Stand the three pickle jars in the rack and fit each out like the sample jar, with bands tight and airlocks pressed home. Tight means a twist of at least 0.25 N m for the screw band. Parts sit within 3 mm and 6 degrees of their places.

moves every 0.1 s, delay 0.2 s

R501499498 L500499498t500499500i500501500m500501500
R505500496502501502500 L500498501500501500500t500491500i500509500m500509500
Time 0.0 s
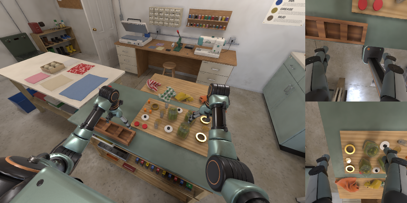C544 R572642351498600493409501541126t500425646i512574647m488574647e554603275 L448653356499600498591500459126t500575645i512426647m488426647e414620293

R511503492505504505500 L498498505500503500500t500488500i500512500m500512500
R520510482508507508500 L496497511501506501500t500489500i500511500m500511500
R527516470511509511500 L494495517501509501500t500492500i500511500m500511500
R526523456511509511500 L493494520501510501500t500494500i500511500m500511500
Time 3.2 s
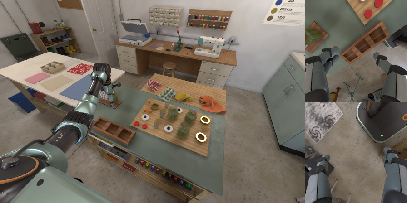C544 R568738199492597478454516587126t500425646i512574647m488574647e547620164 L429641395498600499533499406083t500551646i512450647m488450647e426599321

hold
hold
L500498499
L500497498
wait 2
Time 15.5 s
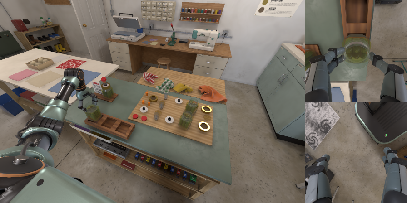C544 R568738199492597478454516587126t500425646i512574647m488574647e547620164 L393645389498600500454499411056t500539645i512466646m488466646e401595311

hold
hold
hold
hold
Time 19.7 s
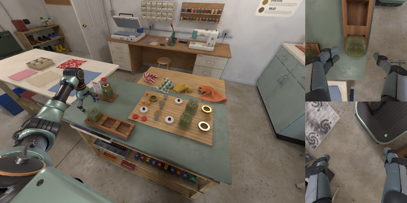C544 R568738199492597478454516587126t500425646i512574647m488574647e547620165 L395641387498600501460500408083t500551645i512451646m488451647e399595310

hold
hold
hold
hold
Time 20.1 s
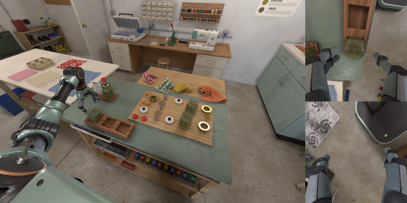C544 R568738199492597478454516587126t500425646i512574647m488574647e547620165 L396640386498600500465500406083t500551645i512451646m488451647e398595309

hold
L500499499
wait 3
B500497497
B501489488
B503476474
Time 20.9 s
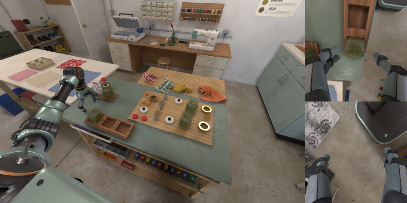C544 R568738199492597478454516587126t500425646i512574647m488574647e547620165 L396640386498600500465500406083t500551645i512451646m488451647e398595309

L504496498501500501500 B504464461
B505453450
B505444439
B505438433
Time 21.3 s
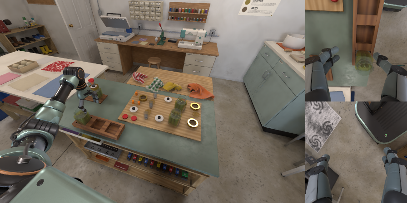C544 R569738199492597478454516587126t500425646i512574647m488574647e550620164 L397640385499600501465500407083t500551645i512451646m488451647e399595308

B505435430
B505434429
B504435429
B504442436
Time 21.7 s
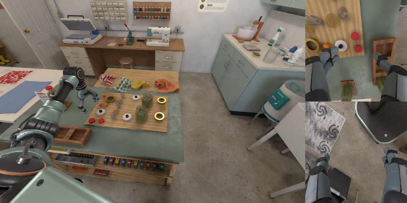C544 R568738199492597478454516587126t500425646i512574647m488574647e545620166 L396640386498600501465500407083t500551645i512451646m488451647e391595306

B504448443
B504457452
B503468464
B502480477
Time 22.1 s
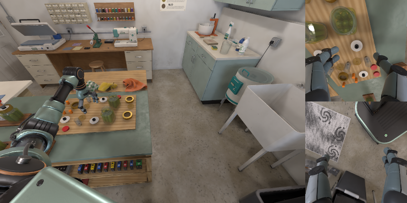C544 R567738199491597478454516587126t500425646i512574647m488574647e546620165 L395639386497600501465500406083t500551645i512451646m488451647e396595309

hold
hold
hold
hold
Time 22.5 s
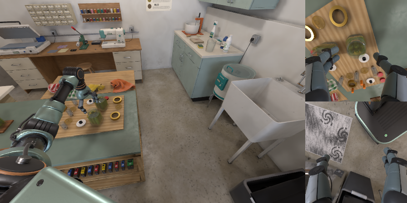C544 R567738200492597478454516587126t500425646i512574647m488574647e546620165 L395640386498600501465500406083t500551645i512451646m488451647e397595309

hold
hold
hold
hold
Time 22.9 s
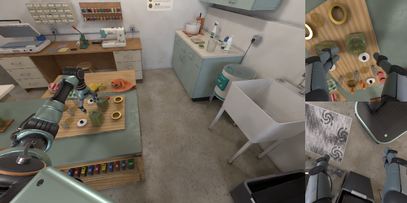C544 R568738199492597478454516587126t500425646i512574647m488574647e547620165 L396640386498600501465500406083t500551645i512451646m488451647e398595308

hold
hold
L500501499
L501514499
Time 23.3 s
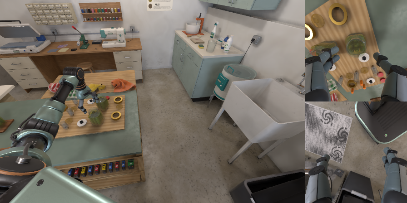C544 R568738199492597478454516587126t500425646i512574647m488574647e548620165 L396640386498600501465500406083t500551645i512451646m488451647e398595308

L501527500
L500529500
L499523500
L499512499
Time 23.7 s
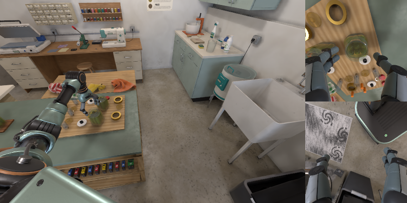C544 R568738199492597478454516587126t500425646i512574647m488574647e547620165 L396649386498600501465500406083t500551645i512451646m488451647e400598308

hold
hold
hold
hold
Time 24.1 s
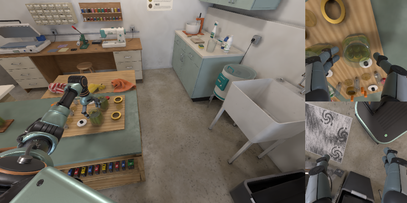C544 R568738199492597478454516587126t500425646i512574647m488574647e547620165 L396652386498600501465500406083t500551645i512451646m488451647e401599308

Lt500495500i500504500m500504500
Lt500488500i500512500m500512500
Li500512500m500512500
Lt500492500i500512500m500512500
Lt500494500i500505500m500505500
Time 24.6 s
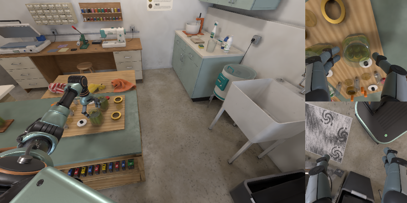C544 R568738199492597478454516587126t500425646i512574647m488574647e547620165 L396652386498600501465500406074t500546645i512455646m488455647e401599308

Lt500502500i500501500m500505500
Lt500494499i500505499m500504499
Lt500480496i500515497m500514497
Lt500468491i500524494m500523494
Lt500466490i500526494m500524494
Lt500465489i500528493m500526493
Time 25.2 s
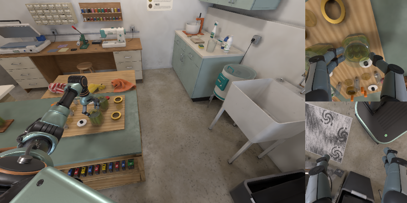C544 R568738199492597478454516587126t500425646i512574647m488574647e547620165 L396653386498600501465500406055t500538645i512465646m488466646e401599308

hold
hold
Lt500466489
hold
L501498499
Lt500467490i500527494m500525494
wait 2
L501483499500502500500
L501468499500505500500
L501457499500511501500
L502455497499515501500t500468491i500526493m500524494
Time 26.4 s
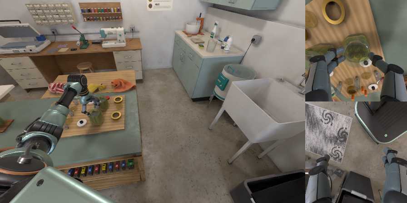C544 R568738199492597478454516587126t500425646i512574647m488574647e548620164 L396647386498600501461500408055t500538645i512465647m488466646e400597308

L503461497500515500500
L503471498500512500500
L502484498500506500500t500469491
L501493499500502500500
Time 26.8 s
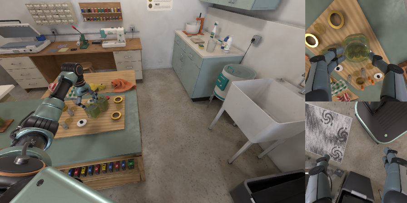C544 R568738199492597478454516587126t500425646i512574647m488574647e548620164 L396634387498600501445500416055t500538645i512465647m488466646e398594310

hold
hold
hold
hold
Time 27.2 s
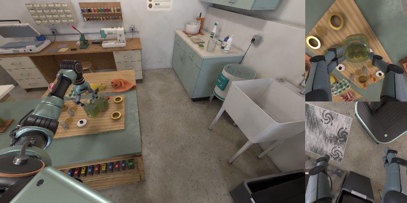C544 R568738199492597478454516587126t500425646i512574647m488574647e548620164 L396632387498600501442499418055t500538645i512465647m488466646e398593310

L501496497500500500500
L502496497
hold
hold
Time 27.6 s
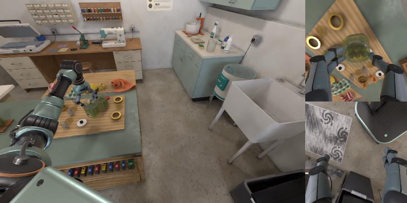C544 R568738199492597478454516587126t500425646i512574647m488574647e548620164 L397632387498600501442499418055t500538645i512465647m488466646e398593310

hold
B500502503
B499508513
B499517528
B498526543
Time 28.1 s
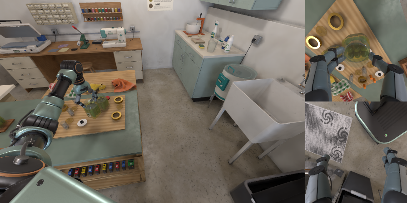C544 R567738199492597478454516587126t500425646i512574647m488574647e546620164 L396631387498600501442499418055t500538645i512465647m488466646e397593310

B497534555
L494500499 B495539564
B494543571
B494544574
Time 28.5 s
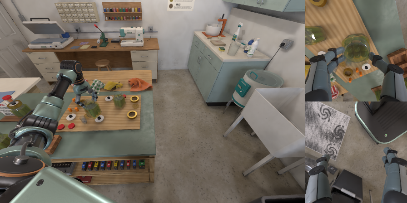C544 R568738199492597478454516587126t500425646i512574647m488574647e547620164 L396632387498600501442499418055t500538645i512465647m488466646e397593309

B495544573
B495542571
B495539565
B496533556
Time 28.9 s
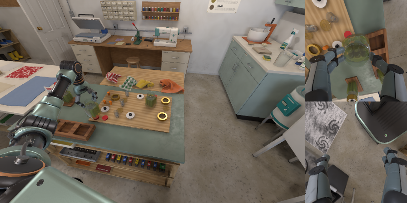C544 R568738199492597478454516587126t500425646i512574647m488574647e548620164 L396632387498600501442499418055t500538645i512465647m488466646e398593309

B497526543
B498517529
B499508514
hold
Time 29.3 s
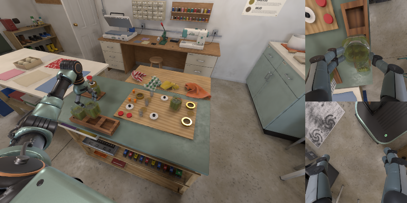C544 R569738199492597478454516587126t500425646i512574647m488574647e550620164 L397632386498600501442500418055t500538645i512465647m488466646e399593309

hold
hold
hold
hold
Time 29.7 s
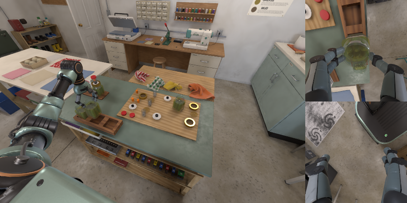C544 R568738199492597478454516587126t500425646i512574647m488574647e547620164 L396631387498600501442499418055t500538645i512465647m488466646e397593310

hold
hold
hold
hold
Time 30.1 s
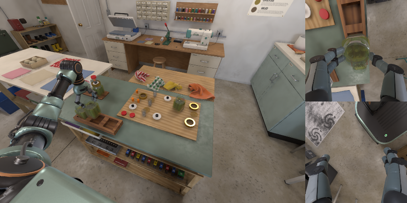C544 R568738199492597478454516587126t500425646i512574647m488574647e548620164 L397632387498600501442499418055t500538645i512465647m488466646e398593310

hold
L500507498
L500516498501499500500
L500521498
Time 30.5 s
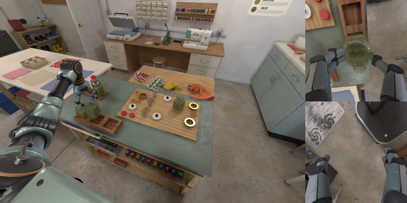C544 R568738199492597478454516587126t500425646i512574647m488574647e547620164 L396632387498600501442499418055t500538645i512465647m488466646e398593310

L501520498501499500500
L501516498500499500500
L501508499
L501502499
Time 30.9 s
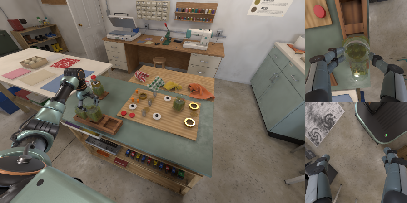C544 R568738199492597478454516587126t500425646i512574647m488574647e548620164 L396642387498600501443500418055t500538645i512465647m488466646e398596308

hold
hold
hold
hold
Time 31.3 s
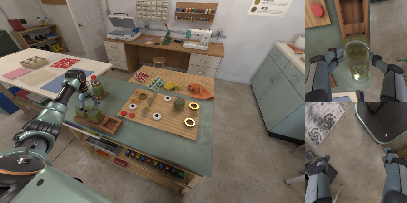C544 R568738199492597478454516587126t500425646i512574647m488574647e548620164 L396645387498600501444500417055t500538645i512465647m488466646e399597308

hold
hold
L500495498
hold
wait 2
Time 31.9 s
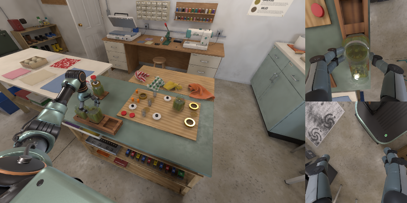C544 R568738199492597478454516587126t500425646i512574647m488574647e548620164 L396644387498600501444500417055t500538645i512465647m488466646e399597308

L501497499
L502498499
L502499499
L501501499
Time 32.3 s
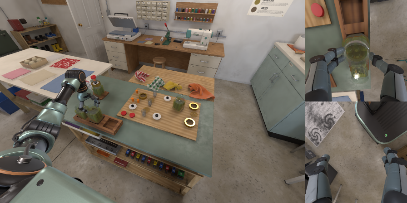C544 R568738199492597478454516587126t500425646i512574647m488574647e548620164 L396644387498600501444500417055t500538645i512465647m488466646e399597308

L501501499
L501501498
L501501498
L500501498
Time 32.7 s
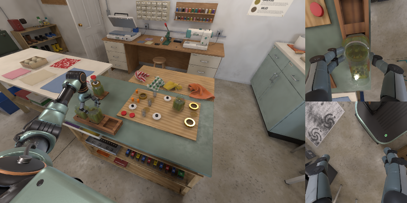C544 R568738199492597478454516587126t500425646i512574647m488574647e548620164 L396646387498600501444500417055t500538645i512465647m488466646e400598308

L501501499
L501501498
L501502498
L501502498
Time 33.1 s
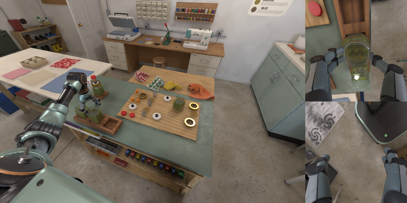C544 R568738199492597478454516587126t500425646i512574647m488574647e548620164 L396648387498600501444500417055t500538645i512465647m488466646e400598308

L501502498
L501501498
L501500498
L501499499
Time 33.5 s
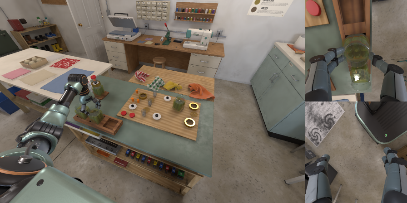C544 R568738199492597478454516587126t500425646i512574647m488574647e548620164 L396650387498600501444500417055t500538645i512465647m488466646e401599308

L500498499
L501498498
hold
L501498498
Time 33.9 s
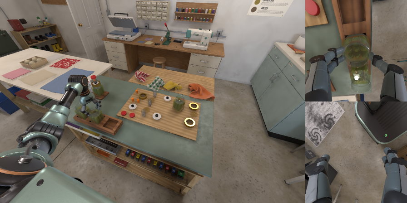C544 R568738199492597478454516587126t500425646i512574647m488574647e548620164 L396652387498600501444500417055t500538645i512465647m488466646e401599308

hold
hold
L501496499
hold
hold
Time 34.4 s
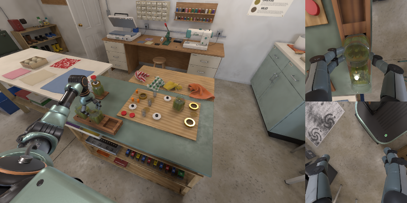C544 R568738199492597478454516587126t500425646i512574647m488574647e548620165 L396652387498600501444500417055t500538645i512465647m488466646e401599308

L501497498
L501499498t500473494i500522494m500520495
Lt500489499i500510499m500509499
Lt500501500i500499500m500499500
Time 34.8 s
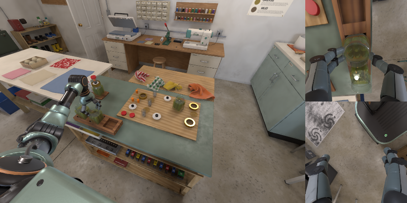C544 R568738199492597478454516587126t500425646i512574647m488574647e548620164 L396652387498600501444500417055t500538645i512465647m488466646e401599308

Lt500501500i500498500m500498500
Lt500502500i500497500m500497500
Lt500503500i500496500m500496500
Lt500510500i500489500m500488500
Lt500511500i500488500m500487500
Lt500506500
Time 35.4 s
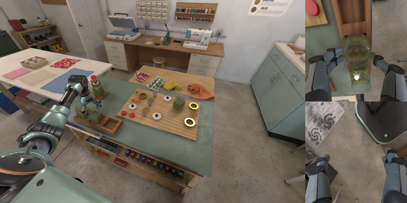C544 R568738199492597478454516587126t500425646i512574647m488574647e547620165 L396652387498600501444500417065t500543645i512461647m488462647e401599308

Li500496500
L500497499
L500488499
L501476500
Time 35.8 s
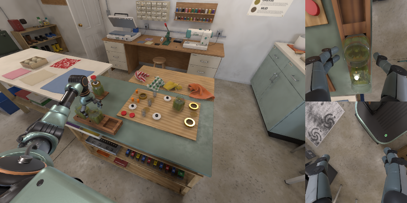C544 R568738199492597478454516587126t500425646i512574647m488574647e547620165 L396652387498600501444500417083t500551645i512450647m488451647e401599308

L502473509500496500500
L503477521500491500500
L504485525500489500500
L504491522500491500500
